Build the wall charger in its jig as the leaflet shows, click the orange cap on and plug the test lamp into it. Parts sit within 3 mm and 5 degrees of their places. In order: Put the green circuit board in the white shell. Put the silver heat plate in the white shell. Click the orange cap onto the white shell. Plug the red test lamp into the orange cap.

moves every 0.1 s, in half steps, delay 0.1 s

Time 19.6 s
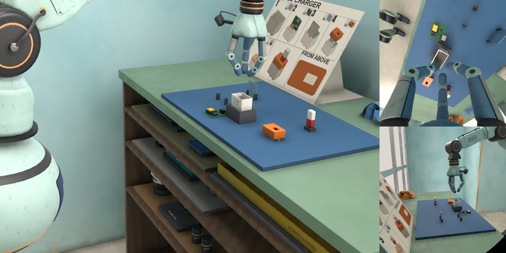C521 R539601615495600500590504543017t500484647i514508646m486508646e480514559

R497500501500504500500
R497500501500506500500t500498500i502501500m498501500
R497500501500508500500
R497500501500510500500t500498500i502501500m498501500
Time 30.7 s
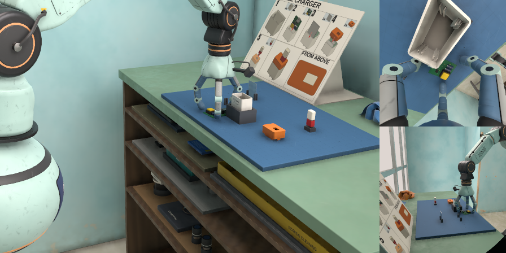C521 R522629620500600500413500451075t500454647i539523647m461523647e476516566

hold
hold
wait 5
R496500498
R494500498
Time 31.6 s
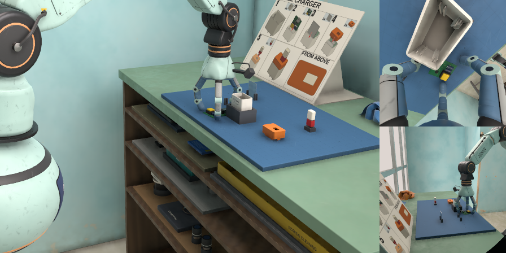C521 R522629620500600501413500451075t500454647i539523647m461523647e476516566

R493500495
R492500494
R489500495
R489500495
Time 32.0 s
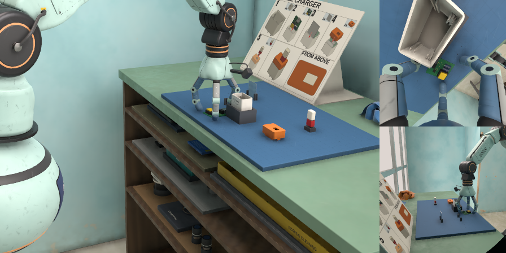C521 R520629619500600501413500451075t500454647i539523647m461523647e475514565

R489500495
R486500497
R486500497
R489500495
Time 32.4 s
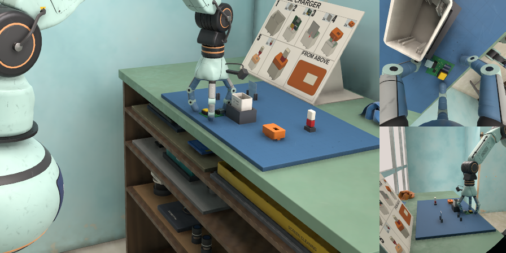C521 R518629618500600501413501451075t500454647i539523647m461523647e474513565

R488500493
R489500495
R491500496
R493500497
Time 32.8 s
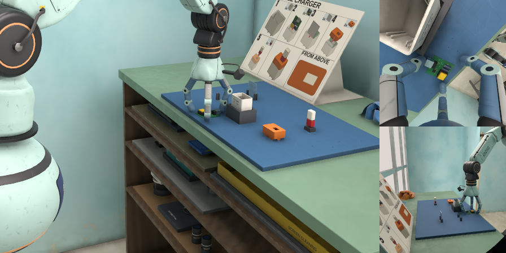C521 R515629617500600500413500451075t500454647i539523647m461523647e473511565

R494500498
hold
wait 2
R501498498
R501496498
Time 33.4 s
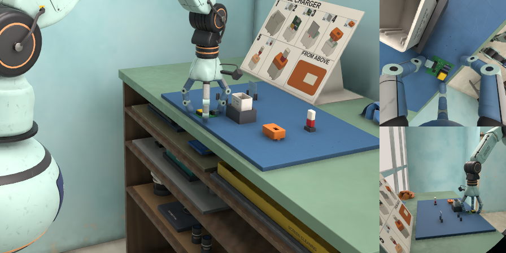C521 R515629617500600501413500451075t500454647i539523647m461523647e473510564

R500494500
R502494501t500501500i499499500m501500500
R501490503t500505499i494497499m506497499
R503488503t500504500i496498500m504498500
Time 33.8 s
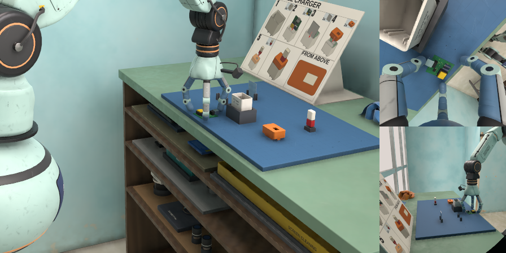C521 R515628616500600500413500451075t500455647i539523647m461523647e473510564

R506488502t500508499i490494498m510494498
R506490502t500504500i498498500m502499500
R505492504t500507499i492495498m509495498
R505492504t500503501i500500501m501500501
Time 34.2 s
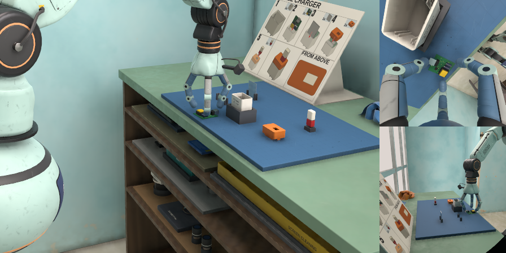C521 R516626617500600501413500451059t500462646i532518646m468519646e473509564

R507494505t500505499i493496499m507496499
R507496505t500502501i499500502m500500502
R507498505t500506499i493496499m507496499
R508498506t500503501i499500501m501499501
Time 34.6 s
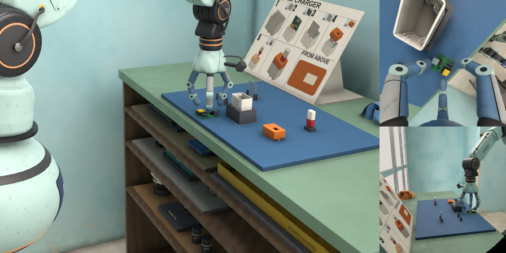C521 R517624618500600501413500451049t500466646i528516646m472516646e473510564

R511500505t500504499i494497498m506496498
R511502505t500510497i487493495m512492495
R509502504t500502500i497498500m502498500
R507502503498500499500t500507498i492495497m508495497
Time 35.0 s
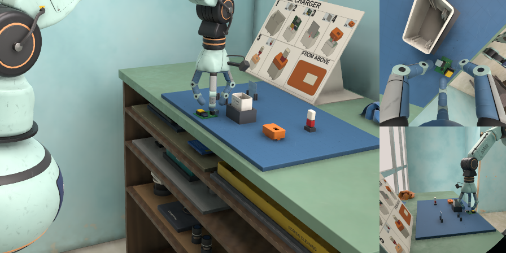C521 R519624619500600500413500451031t500474644i519511643m481511643e474512564

R507502505t500497502i503502503m497502503
R505502504t500507498i492495497m508496497
Rt500498502i505503503m495503503
R502500501t500504499i496497499m505498499
